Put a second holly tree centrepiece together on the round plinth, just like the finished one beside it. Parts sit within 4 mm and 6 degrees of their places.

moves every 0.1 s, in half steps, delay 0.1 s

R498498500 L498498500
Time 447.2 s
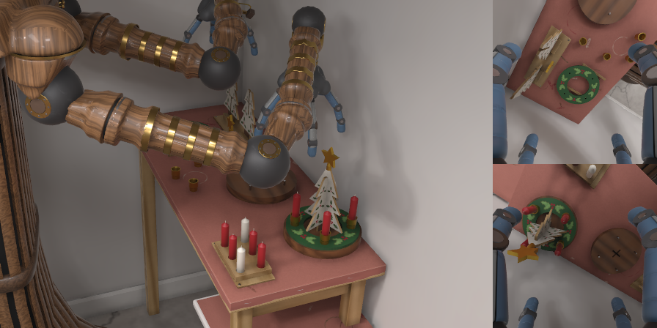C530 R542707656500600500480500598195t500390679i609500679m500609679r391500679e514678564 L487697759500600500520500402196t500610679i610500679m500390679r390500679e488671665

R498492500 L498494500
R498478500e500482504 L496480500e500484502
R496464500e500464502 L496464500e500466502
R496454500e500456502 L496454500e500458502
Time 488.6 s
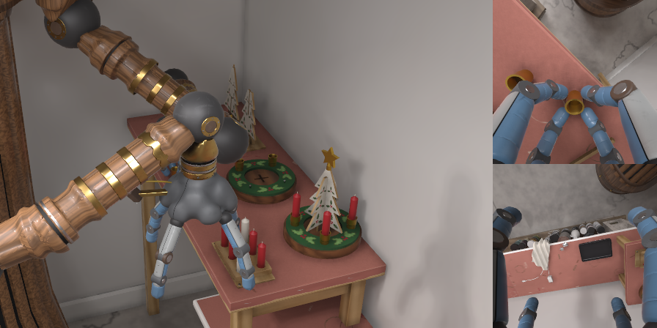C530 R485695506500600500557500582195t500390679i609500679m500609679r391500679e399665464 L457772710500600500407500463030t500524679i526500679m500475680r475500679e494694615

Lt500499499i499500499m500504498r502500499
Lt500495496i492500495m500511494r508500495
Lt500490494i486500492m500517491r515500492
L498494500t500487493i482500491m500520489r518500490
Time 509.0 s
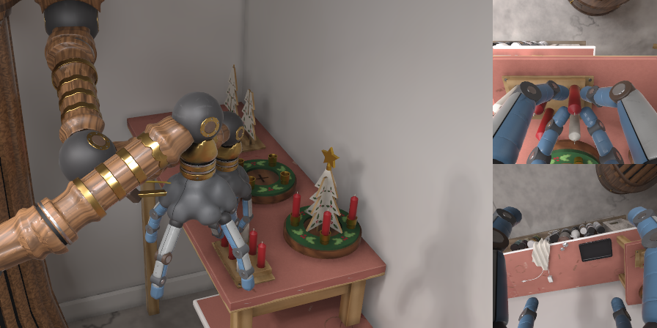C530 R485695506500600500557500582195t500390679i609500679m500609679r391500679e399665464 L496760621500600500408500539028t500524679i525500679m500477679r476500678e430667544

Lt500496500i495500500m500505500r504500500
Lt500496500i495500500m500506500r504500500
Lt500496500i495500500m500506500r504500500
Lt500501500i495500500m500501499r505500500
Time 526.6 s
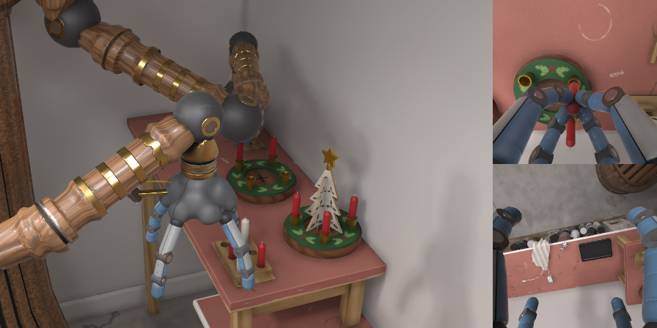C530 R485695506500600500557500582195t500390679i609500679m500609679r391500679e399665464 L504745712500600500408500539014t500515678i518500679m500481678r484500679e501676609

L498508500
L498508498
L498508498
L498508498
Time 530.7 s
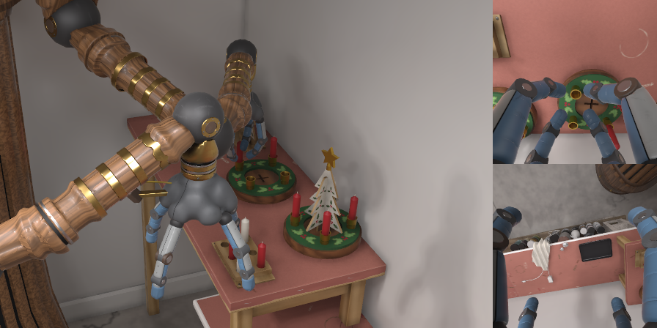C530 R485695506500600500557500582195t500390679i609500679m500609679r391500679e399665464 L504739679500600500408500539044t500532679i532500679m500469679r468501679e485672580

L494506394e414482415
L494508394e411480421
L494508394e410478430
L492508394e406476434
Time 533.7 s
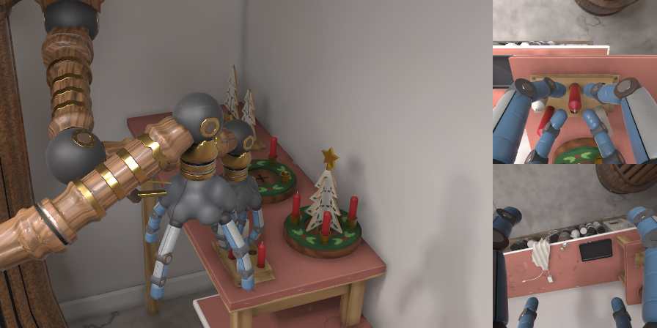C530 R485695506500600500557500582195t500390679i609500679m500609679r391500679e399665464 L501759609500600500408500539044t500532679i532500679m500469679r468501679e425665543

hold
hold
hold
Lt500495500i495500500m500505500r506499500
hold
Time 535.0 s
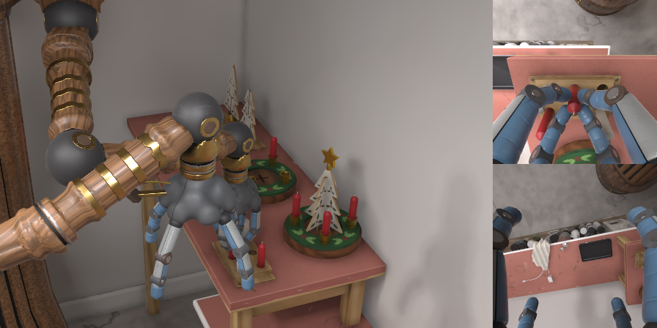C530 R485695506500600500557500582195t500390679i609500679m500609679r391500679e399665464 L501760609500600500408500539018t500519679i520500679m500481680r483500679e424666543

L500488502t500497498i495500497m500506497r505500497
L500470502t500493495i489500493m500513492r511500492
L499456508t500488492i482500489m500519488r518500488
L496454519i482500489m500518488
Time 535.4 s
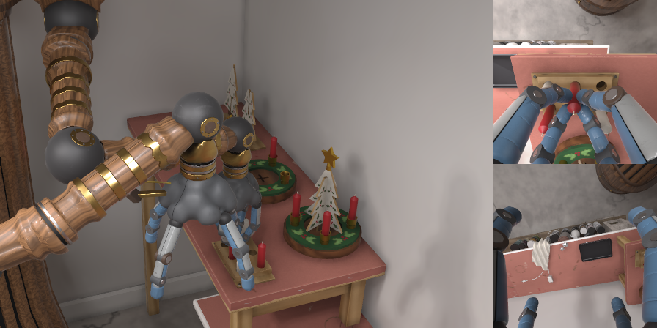C530 R485695506500600500557500582195t500390679i609500679m500609679r391500679e399665464 L501756609500600500408500539015t500517679i519500679m500483679r484500679e424664542

L495462541t500488493i483500490m501518489e528486503
L490474576e552500512
L487484600m501517490e567518521
L486488610e576528530
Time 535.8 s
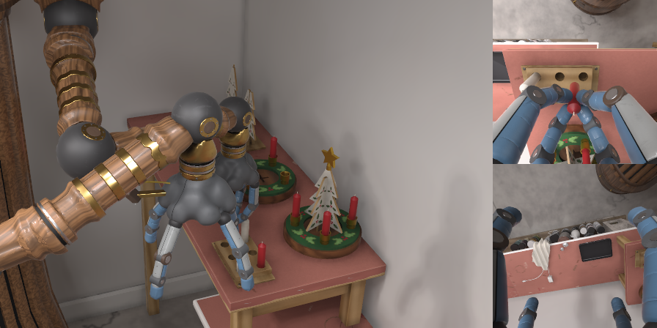C530 R485695505500600500557500582195t500390679i609500679m500609679r391500679e399665464 L499749621500600500408500539014t500517679i518500678m499483679r484500678e430662543

L488488610e583530537
L492488612e589530544
L502488610e594528552
L514488609e600526563
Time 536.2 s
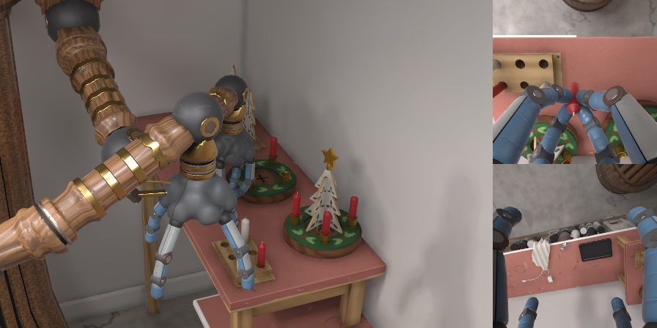C530 R485695506500600500557500582195t500390679i609500679m500609679r391500679e399665464 L498746645500600499408500539014t500517678i518500678m499483679r484500678e449668551

L528488606e598522569
L541488600e593518574
L556488590e585508573
L567488581e576502572
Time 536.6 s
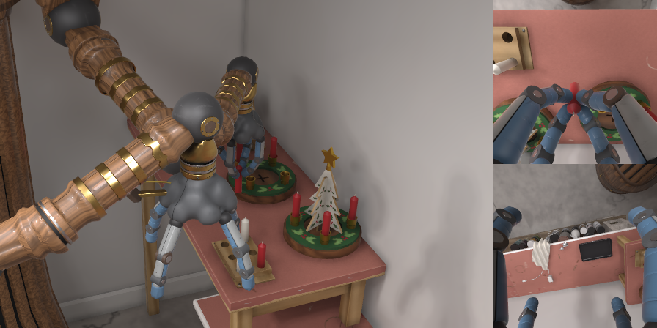C530 R485695506500600500557500582195t500390679i609500679m500609679r391500679e399665464 L506743668499600499408500539014t500517678i518500678m499483679r484500678e471673567

L575486574e568496569
L580486568e562492568
L583486561e553490562
L579488556e547488559
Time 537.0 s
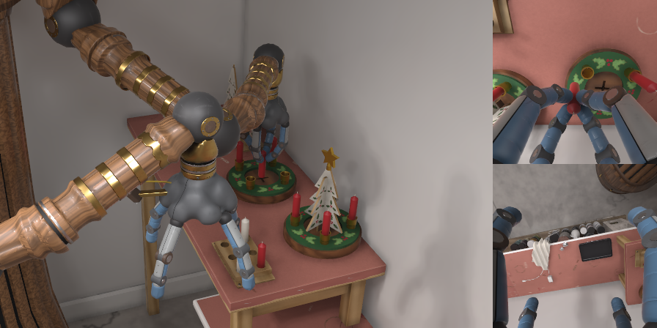C530 R485695506500600500557500582195t500390679i609500679m500609679r391500679e399665464 L523741684499600499408499539014t500516678i518500678m499483679r484500678e488672585

L568490549e538490552
L555492540e529492543
L537502524
L517514508
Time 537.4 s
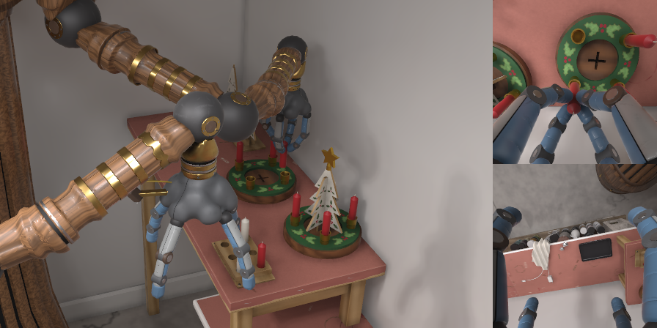C530 R485695506500600500557500582195t500390679i609500679m500609679r391500679e399665464 L537740695499600499408499539014t500516678i518500678m499483679r485500678e498670598

L502516500
L498506496
hold
hold
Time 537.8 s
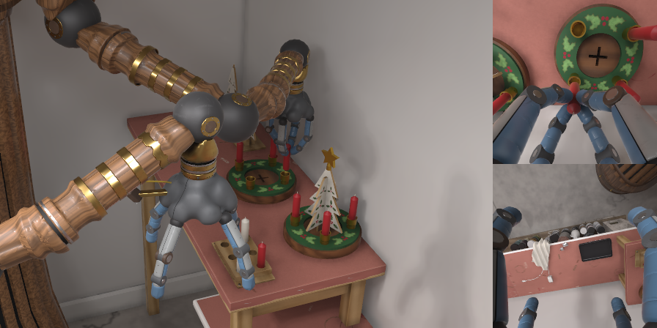C530 R485695506500600500557500582195t500390679i609500679m500609679r391500679e399665464 L538743695500600500408500539014t500516678i518500678m499483679r485500678e498671600

L498498500
hold
hold
L496496496
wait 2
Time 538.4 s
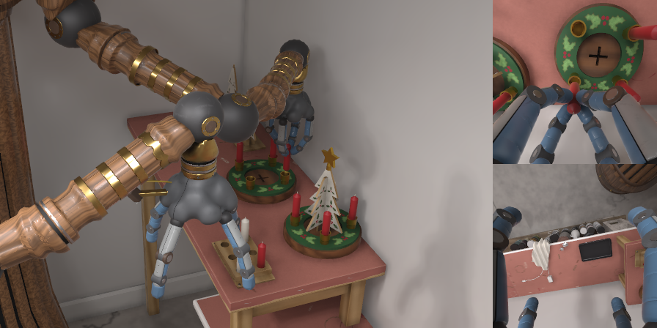C530 R485695506500600500557500582195t500390679i609500679m500609679r391500679e399665464 L539743695500600500408500539014t500516678i518500678m499483679r485500678e498671599

hold
hold
L496502500
L496508498
L496508498
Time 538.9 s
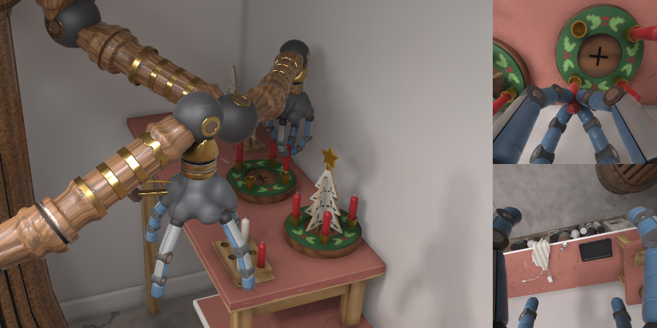C530 R485695506500600500557500582195t500390679i609500679m500609679r391500679e399665464 L538743695500600500408500539014t500516678i518500678m499483679r485500678e498671599

L496508500
L496508500i483499491r517499490
L496508498
L496506498
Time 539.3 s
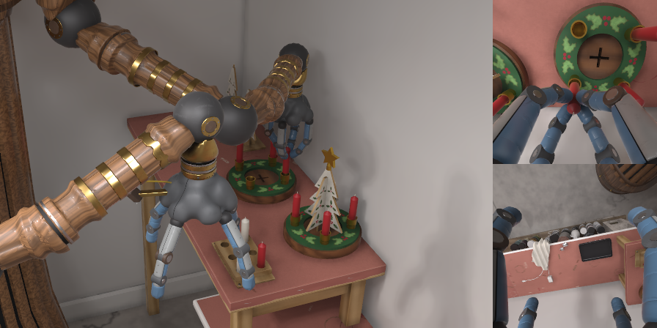C530 R485695506500600500557500582195t500390679i609500679m500609679r391500679e399665464 L538745695500600500408500539014t500516678i518500678m499483679r485500678e498673600

L498506498
L498508498
L498508500
L496508500
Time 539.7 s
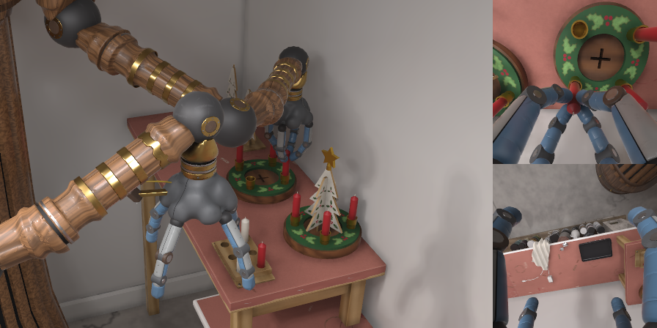C530 R485695506500600500557500582195t500390679i609500679m500609679r391500679e399665464 L538748695500600500408500539014t500516678i518500679m499483679r485500678e497674599

L496508500
L498508500
L498506500e500498498
L496506500
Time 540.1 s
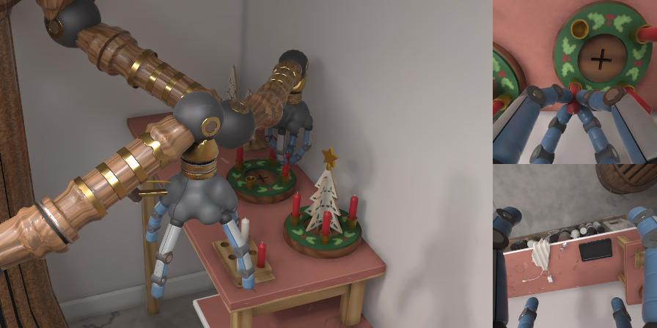C530 R485695506500600500557500582195t500390679i609500679m500609679r391500679e399665464 L538750695500600500408500539014t500516678i518500679m499483679r485500678e497675600

L496506498
L496504498
L496498500
L498498500
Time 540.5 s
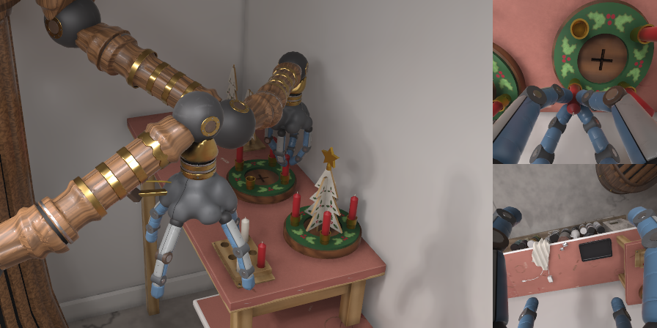C530 R485695506500600500557500582195t500390679i609500679m500609679r391500679e399665464 L538751695500600500408500539014t500516678i518500678m499483679r485500678e497675600

hold
hold
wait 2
Lt500493496i489499494m501511494r510499494
Lt500499499i498500499m500502499r502500499
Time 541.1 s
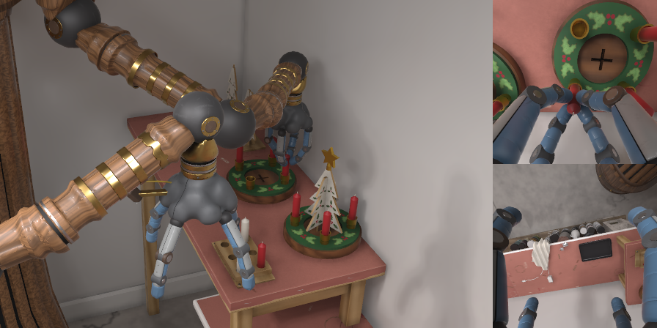C530 R485695506500600500557500582195t500390679i609500679m500609679r391500679e399665464 L538751695500600500408500539015t500516678i519500679m499483679r484500678e497675600

L496498498t500501500i501500500m500499500r499500500
Lt500501500i501500500m500499500r499500500
Lt500502500i502500500m500498500r498500500
Lt500502500i502500500m500498500r498500500
Lt500508500i508500500m500492500r491500500
Lt500512500i512500500m500488500r487500500
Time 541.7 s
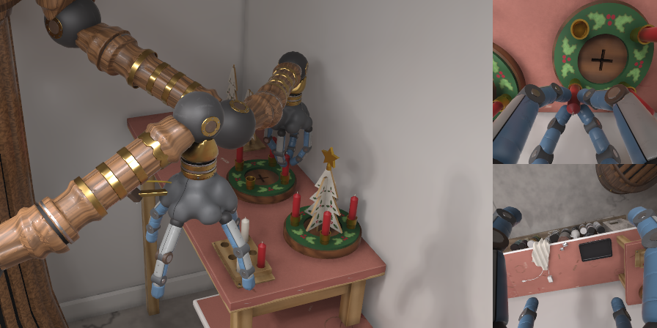C530 R485695506500600500557500582195t500390679i609500679m500609679r391500679e399665464 L538751695500600500408500539020t500519679i521500679m499480679r482500679e497675600

Li509500500
hold
hold
Lm501499500
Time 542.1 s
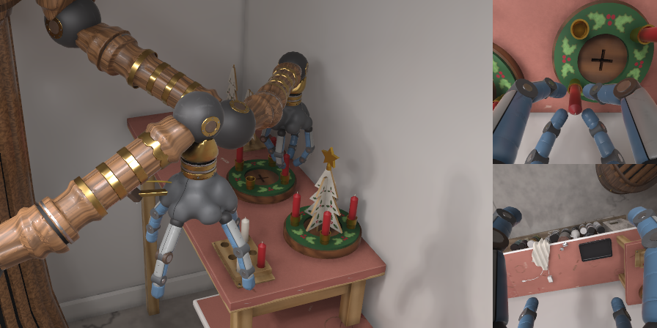C530 R485695506500600500557500582195t500390679i609500679m500609679r391500679e399665464 L538751695500600500408500539042t500531679i531500679m499469679r470500678e497675600

L498490500r499500500
L498470500
L496448498
L495436491e505468487
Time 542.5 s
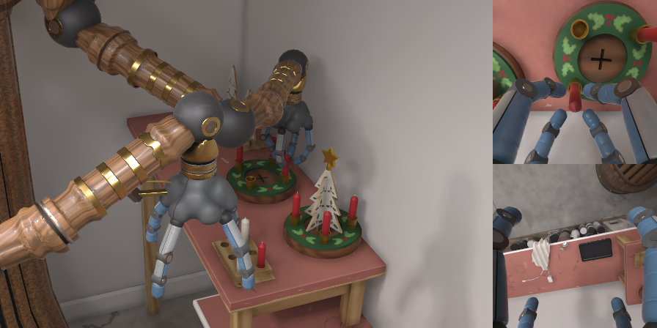C530 R485695506500600500557500582195t500390679i609500679m500609679r391500679e399665464 L538748695500600500408500539043t500531679i532500679m500468679r469500679e497674599

L493438473
L487458437
L480478408e453490421
L476492396e442492414
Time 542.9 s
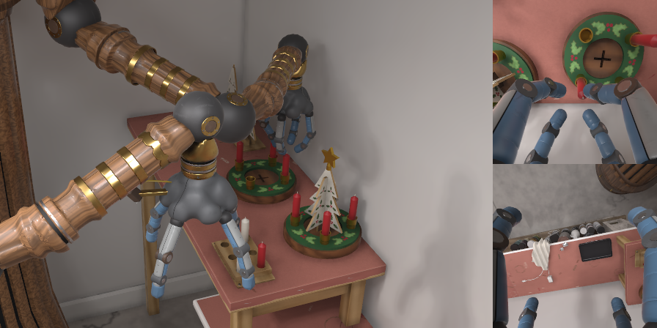C530 R485695506500600500557500582195t500390679i609500679m500609679r391500679e399665464 L537737688500600500408500539043t500531679i531500679m500468679r468500679e495668592

L474496396e439494420
L475498398e435494425
L477500400
L477500400
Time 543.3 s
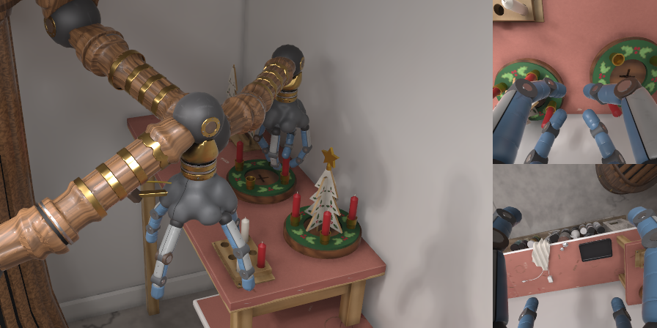C530 R485695506500600500557500582195t500390679i609500679m500609679r391500679e399665464 L532736665500600500408500539043t500531679i531500679m500468679r468500679e481667574

L477500402e426492436
L477502400e427488442
L477504400e424490446
L477506402e422494452
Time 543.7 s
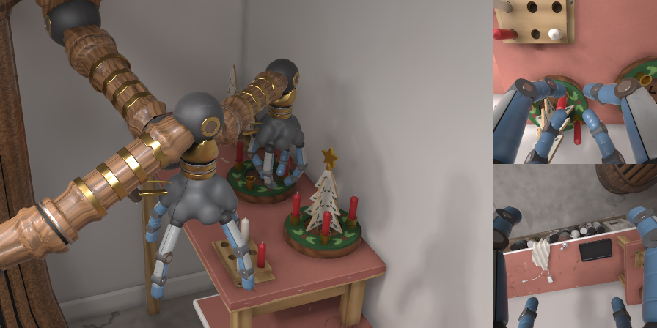C530 R485695506500600500557500582195t500390679i609500679m500609679r391500679e399665464 L527736642500600500408500539043t500531679i531500679m500468679r468500679e464665559

L479510402e425494458
L479516404e425494462
L480520408
L480522414
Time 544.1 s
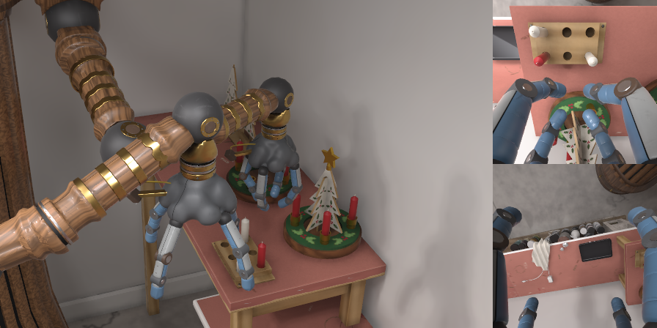C530 R485695506500600500557500582195t500390679i609500679m500609679r391500679e399665464 L523739620500600500408500539043t500531679i532500679m500468679r468500679e446664549

L483526423
L487526439
L489524459e475500493
L494524483
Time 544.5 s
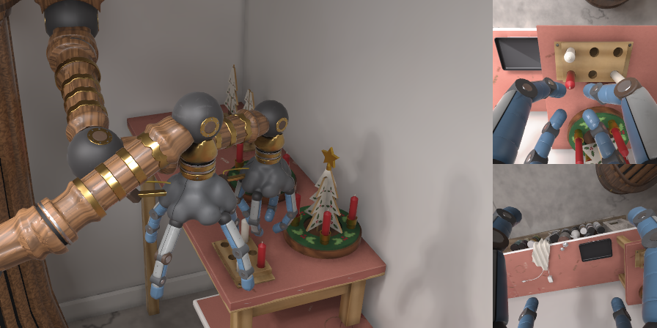C530 R485695506500600500557500582195t500390679i609500679m500609679r391500679e399665464 L519744602500600500408500539043t500531679i532500679m500468679r468500679e433665545

L498520498
L500510504
hold
hold
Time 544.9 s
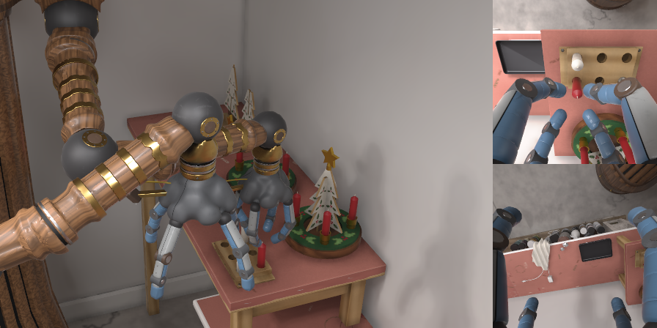C530 R485695506500600500557500582195t500390679i609500679m500609679r391500679e399665464 L519749600500600500408500539043t500531679i532500679m500468679r468500679e431666544

hold
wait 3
L500500504
hold
hold
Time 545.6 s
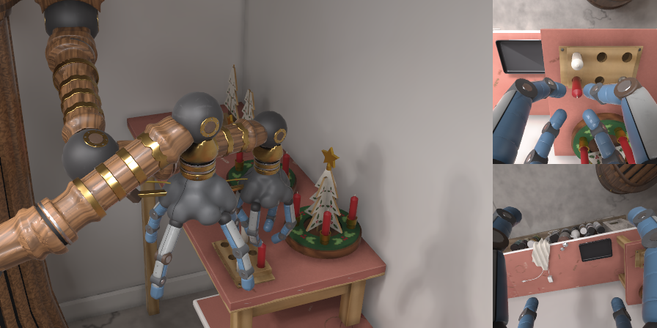C530 R485695506500600500557500582195t500390679i609500679m500609679r391500679e399665464 L519749600500600500408500539043t500531679i532500679m500468679r468500679e432666545

hold
L496516504
L497534508
L497540508
L499538506
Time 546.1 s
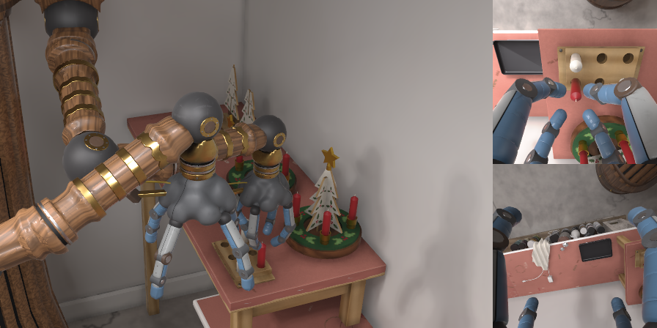C530 R485695506500600500557500582195t500390679i609500679m500609679r391500679e399665464 L519753601500600500408500539044t500531679i532500679m500468679r468500679e432669545

L498532504
L498524502
L498512500
Le504496500
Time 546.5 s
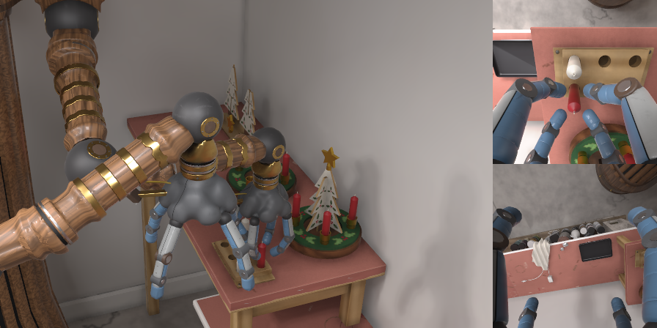C530 R485695506500600500557500582195t500390679i609500679m500609679r391500679e399665464 L519760601500600500408500539043t500531679i532500679m500468679r468500679e432673547

hold
hold
Lt500498500i497500500m500504500r502500500
Lt500496500i495500500m500506500r504500500
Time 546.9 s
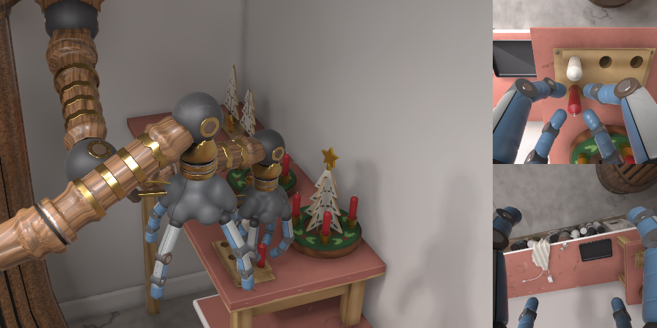C530 R485695506500600500557500582195t500390679i609500679m500609679r391500679e399665464 L519761601500600500408500539043t500531679i532500679m500468679r468500679e432672547

Lt500496500i495500500r504500500
Lt500496500i495500500m500506499r504500500
Lt500496500i495500500m500506499r505500500
Lt500496500i495500500m500506500
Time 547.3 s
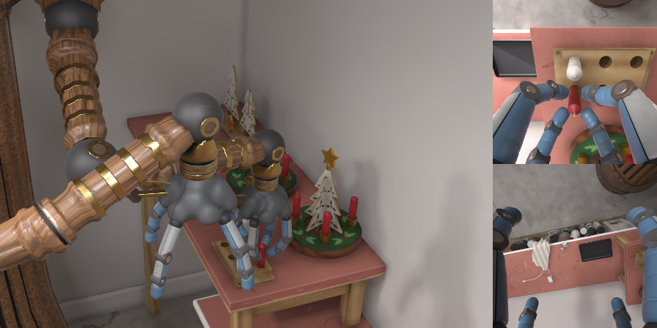C530 R485695506500600500557500582195t500390679i609500679m500609679r391500679e399665464 L519760601500600500408500539032t500526679i526500679m500475679r473500679e432672547

Lt500496500i494500500m500505500r505500500
Lt500496500i494500500m500505500r505500500
Lt500496500i494500500m500505500r505500500
Lt500495500i494500499m500505500r505500500
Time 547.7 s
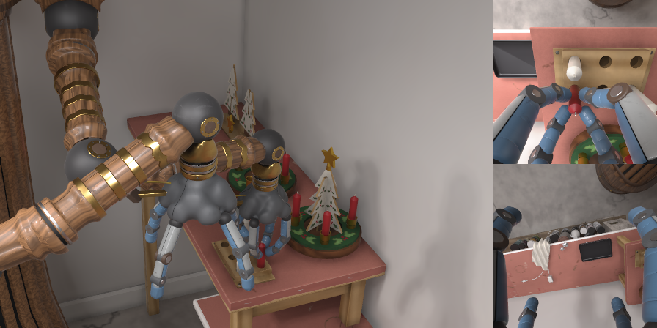C530 R485695506500600500557500582195t500390679i609500679m500609679r391500679e399665464 L519760601500600500408500539021t500521679i520500679m500481679r478500679e432672547

Lt500495500i494500499m500505500r505500500
Lt500499500i498500499m500502499r501500500
Lt500496497i492500496m500509495r507500496
Lt500491494i485500491m500515490r514500491
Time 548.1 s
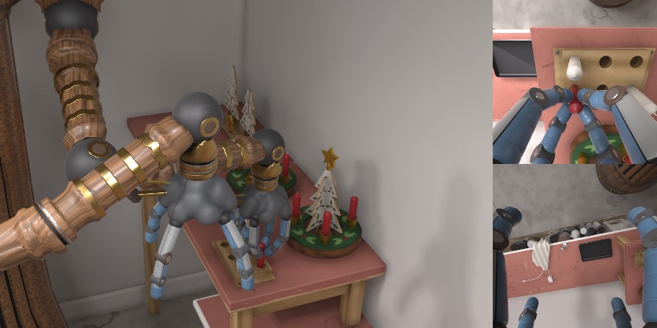C530 R485695506500600500557500582195t500390679i609500679m500609679r391500679e399665464 L519760601500600500408500539017t500519680i517500680m500483680r480500680e432672547

L500496502t500488493i481500489m500519489r518500489
L498478502
L498458504i483500490m500517490
L501452510
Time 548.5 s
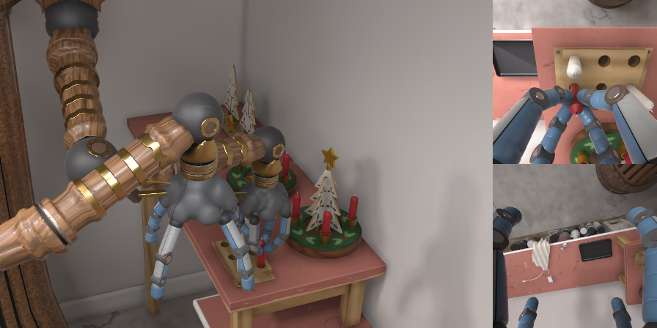C530 R485695506500600500557500582195t500390679i609500679m500609679r391500679e399665464 L519757601500600500408500539014t500518678i516500679m500485678r482500678e432671546

L503456524
L510468555e544492511
L520480584e569500522
L523486602e580510531
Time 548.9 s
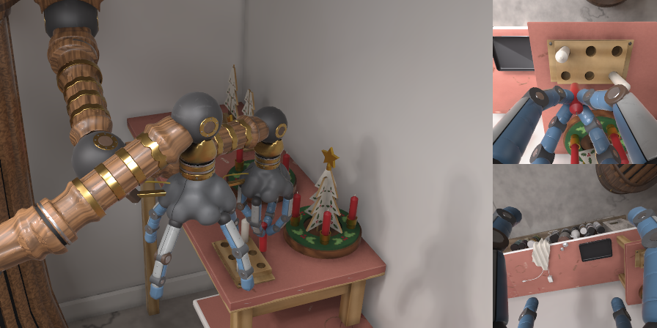C530 R485695505500600500557500582195t500390679i609500679m500609679r391500679e399665464 L520749609500600500408500539014t500518678i516500679m500485678r482500678e436668546

L522488606e579516537
L514488605e577510540
L508486606
L500484607
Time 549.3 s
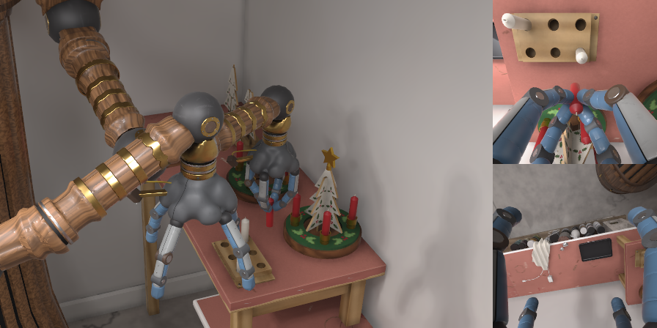C530 R485695506500600500557500582195t500390679i609500679m500609679r391500679e399665464 L525746633500600499408500539014t500518678i516500679m500485678r482500678e453670554

L494482607
L488484604e564508549
L481486603e560508550
L471486602e556512552
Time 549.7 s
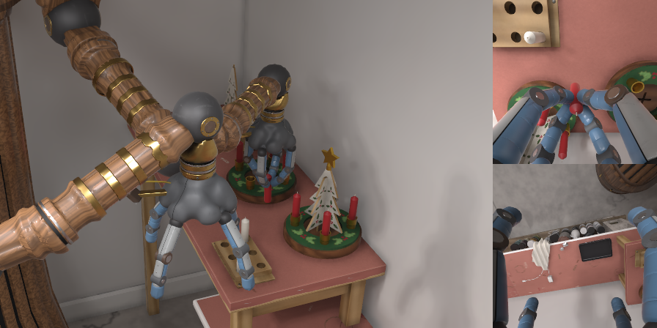C530 R485695506500600500557500582195t500390679i609500679m500609679r391500679e399665464 L523743656500600499408500539014t500518678i516500679m500485678r482500678e469673565

L465486601e552514555
L464486593e548512555
L465488582e542512552
L472492570e533512545
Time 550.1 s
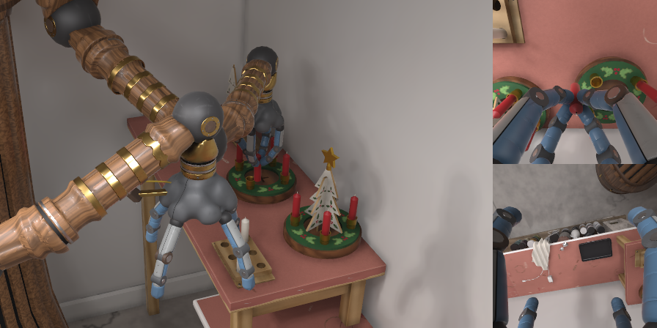C530 R485695506500600500557500582195t500390679i609500679m500609679r391500679e399665464 L516740677500600499408500539014t500518678i516500679m501485678r482500678e481675578

L480498555e524510538
L487510530m499516491r516501491
L493518509
L498512498
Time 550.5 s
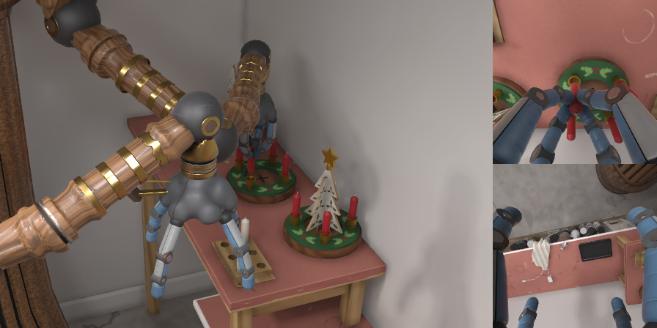C530 R485695506500600500557500582195t500390679i609500679m500609679r391500679e399665464 L513742687500600499408500539014t500518678i516500679m500485678r482500678e488677587

hold
hold
L496498500
hold
hold
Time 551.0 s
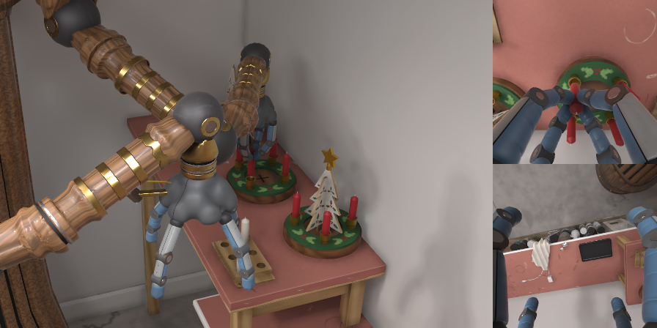C530 R485695506500600500557500582195t500390679i609500679m500609679r391500679e399665464 L513743687500600500408500539014t500518678i516500679m500485678r482500678e487678587

hold
L496498498
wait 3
L498500500
L500504498502500502500
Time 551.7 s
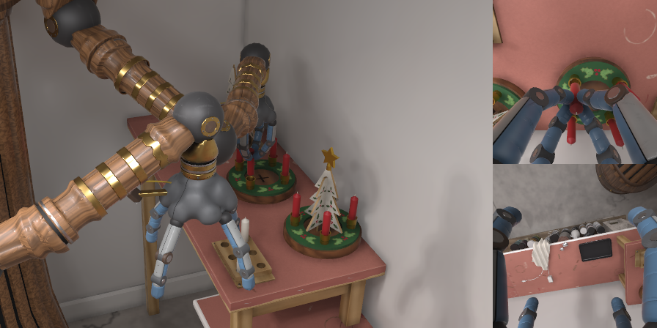C530 R485695506500600500557500582195t500390679i609500679m500609679r391500679e399665464 L512743687500600500408500539014t500518678i516500679m500485678r482500678e487679587

L500508498502500504500
L500508498
L500506498502500502500
L498506500
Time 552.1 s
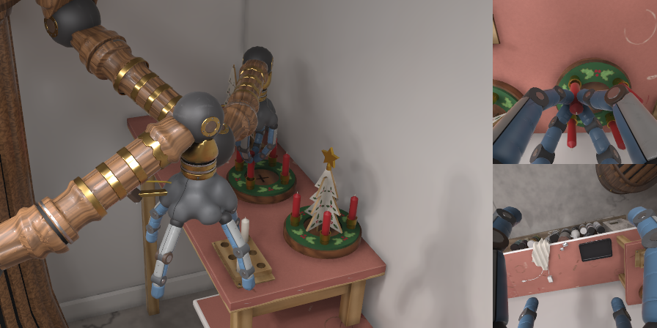C530 R485695506500600500557500582195t500390679i609500679m500609679r391500679e399665464 L513745686498600501408498539014t500518678i516500679m500485678r482500678e486680586

L498508500500500500500
L498508498t500488493i484501491m499516491
L498508498
L498508500
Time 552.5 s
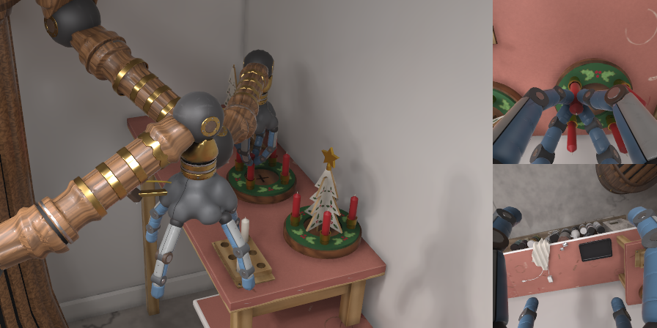C530 R485695506500600500557500582195t500390679i609500679m500609679r391500679e399665464 L513747686497600501408497539014t500518678i516500679m500485678r482500678e485681586

L498506500
L496506500
L496508500
L496508500
